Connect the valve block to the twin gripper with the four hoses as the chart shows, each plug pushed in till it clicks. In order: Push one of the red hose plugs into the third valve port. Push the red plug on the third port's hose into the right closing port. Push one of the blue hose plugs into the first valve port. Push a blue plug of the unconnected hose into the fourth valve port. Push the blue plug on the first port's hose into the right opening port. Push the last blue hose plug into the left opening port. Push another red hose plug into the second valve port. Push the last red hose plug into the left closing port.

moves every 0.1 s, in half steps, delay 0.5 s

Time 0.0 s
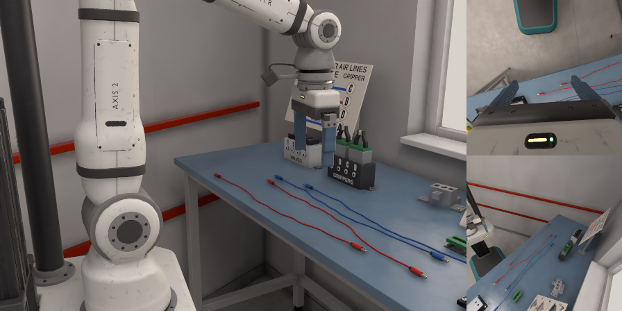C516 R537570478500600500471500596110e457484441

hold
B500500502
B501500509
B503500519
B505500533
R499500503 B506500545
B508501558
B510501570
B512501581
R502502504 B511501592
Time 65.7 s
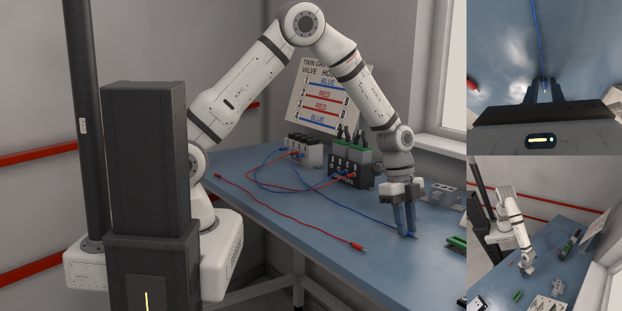C516 R606637531513597477587500550024e538511534

R500482500
R499460503500496500500
R491434521500484500500
R480424545500470500500
R468436580500456500500
R454460608501450502500
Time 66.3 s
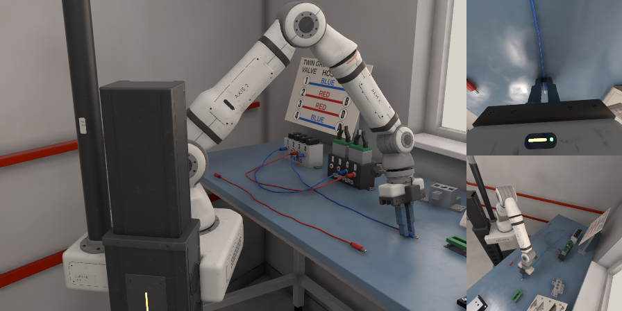C516 R606637531513597477587500550011e538511534

R447482624501446502500
R444492627500446500500
R442498626500446500500
R442500628503446501500
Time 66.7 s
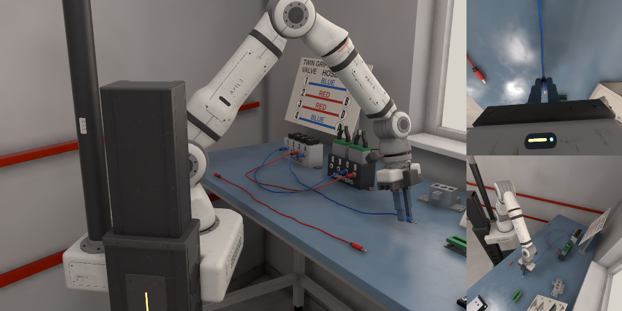C516 R604626535515597479581500558011e530505535

R443500630503446501500
R443500630501448502500
R441500630501448502500
R441500630503446501500
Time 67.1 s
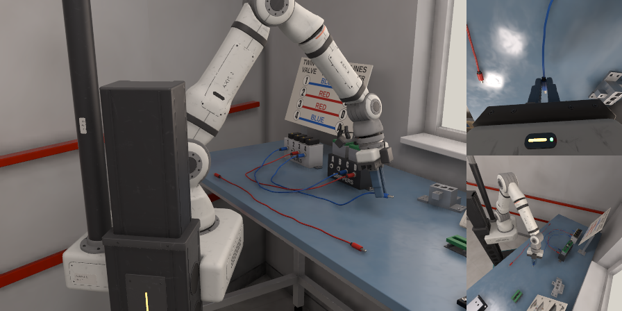C516 R594620558522596485555500583011e520499543

R441500628503446501500
R442500628502446499500
R448504630500446500500
R460512627501448502500
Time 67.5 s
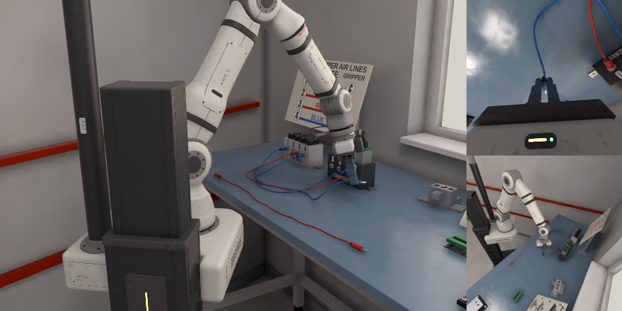C516 R582620584525597494521501598011e513498552

R487526614501456502500
R512536592503466501500
R524532559502480499500
R522520528
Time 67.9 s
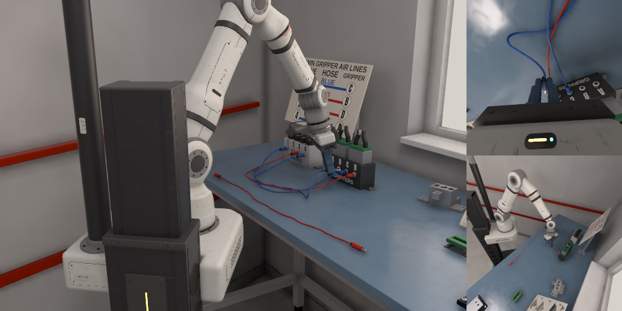C516 R570620609526597504484500599011e508499561

R512508508
hold
R502500499
hold
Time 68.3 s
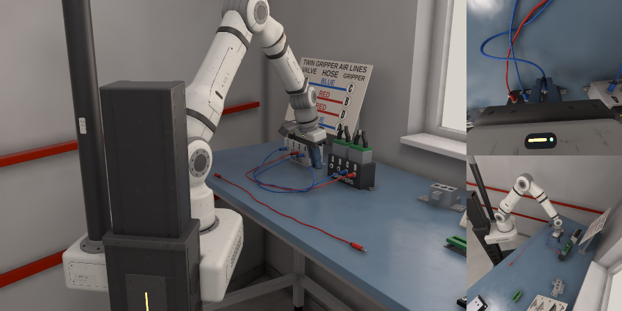C516 R566624632523597511454501589011e510506572

hold
R500500500
hold
hold
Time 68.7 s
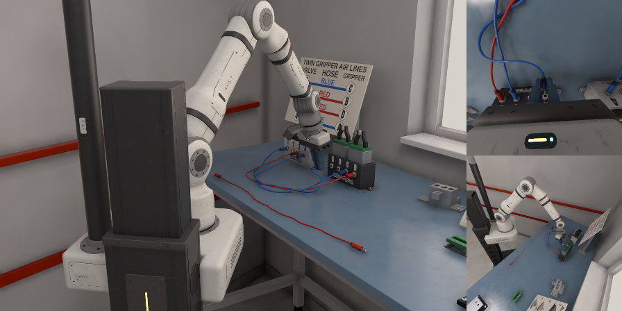C516 R569627636523597512451500587011e512509575

R503500501
R505500502
R508500503
R508500503
R508500503
R508500503
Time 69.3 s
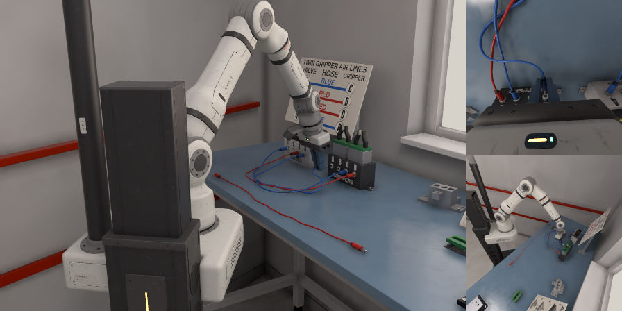C516 R569627636523597512452500587011e512509575

R506500504
R506500504
R506500504
R508498503
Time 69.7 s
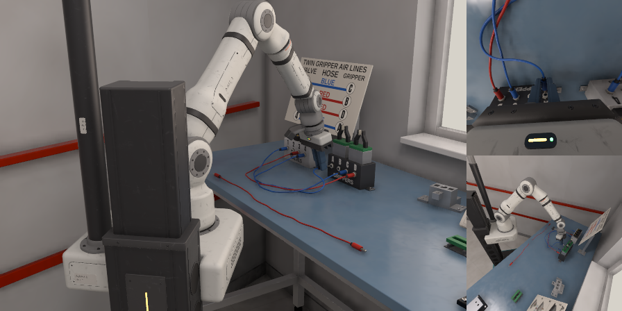C516 R570627636523597512451500587011e513510575

R508498503
R508500503
R508500503
hold
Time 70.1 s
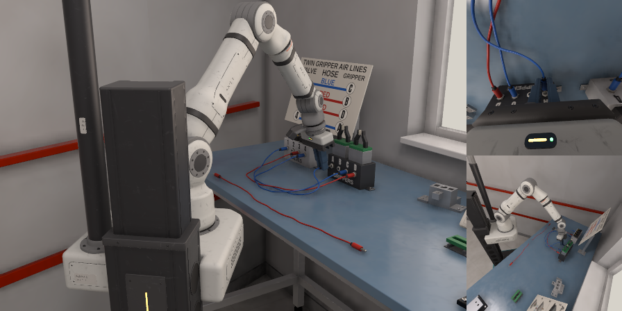C516 R571627637523597512452500587011e514510576

hold
hold
R509500505
R514500507
